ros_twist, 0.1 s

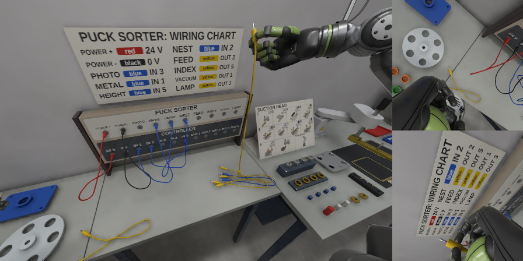R 449 -271 592, 23 96 16, 85 -12 -51, 1, tips 17 33 108, 19 53 110, 6 45 62, -10 44 56, -22 42 51. L 349 298 327, -4 -87 -49, -37 -44 82, 14, tips 17 -26 106, 17 -68 108, 7 -44 74, -10 -40 66, -21 -39 59. Base. Head -17 36. Camera 105 -26 609, 77 -24 -59, -29 -96 0

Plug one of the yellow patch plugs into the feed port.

right_twist: {linear: {x: -0.039, y: 0.250, z: -0.071}, angular: {x: -0.15, y: 0.08, z: 0.21}}
right_gripper: {position: 0.000}
right_thumb: {thumb_x: 0.000, thumb_y: -0.030, thumb_z: 0.015}
right_index: {index_x: -0.005, index_y: 0.020, index_z: 0.025}
right_middle: {middle_x: 0.000, middle_y: -0.001, middle_z: -0.010}
right_ring: {ring_x: 0.000, ring_y: 0.000, ring_z: 0.000}
right_little: {little_x: 0.000, little_y: 0.000, little_z: 0.000}
left_twist: {linear: {x: 0.000, y: 0.000, z: 0.000}, angular: {x: 0.00, y: 0.00, z: 0.00}}
left_gripper: {position: 0.014}
left_thumb: {thumb_x: 0.000, thumb_y: 0.000, thumb_z: 0.000}
left_index: {index_x: 0.000, index_y: 0.000, index_z: 0.000}
left_middle: {middle_x: 0.000, middle_y: 0.000, middle_z: 0.000}
left_ring: {ring_x: 0.000, ring_y: 0.000, ring_z: 0.000}
left_little: {little_x: 0.000, little_y: 0.000, little_z: 0.000}
cmd_vel: {linear: {x: 0.000, y: 0.000}, angular: {z: 0.00}}
head: {pan: 0.00, tilt: 0.00}
